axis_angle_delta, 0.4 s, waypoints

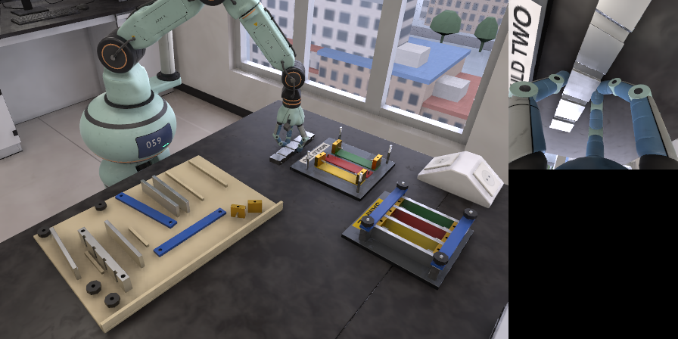R 455 298 16, -1 0 -100, -100 2 1, 28, tips 0 -45 146, 14 7 141, 4 5 143. Base. Camera 1130 -659 733, -54 61 -58, 75 66 0

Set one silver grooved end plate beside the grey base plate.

position: 0.0 0.0 2.6; rotation: 0.17 -0.97 0.18 0.6; gripper: 1.3; thumb: 0.0 2.5 -0.7; index: -1.5 -0.8 -0.9; middle: 1.9 -1.8 -2.1
base: 0.0 0.0 0.0
